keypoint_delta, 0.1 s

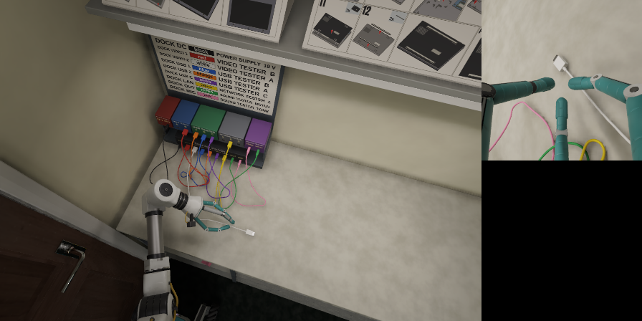R -35 1038 278, 77 62 -18, -60 79 14, 20, tips 0 -16 200, 14 8 199, -14 8 199. Base. Camera 1097, 1 88 47, 100 -1 0

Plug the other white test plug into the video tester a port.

R506503498503497501498504502t500500500i500500500m500500500
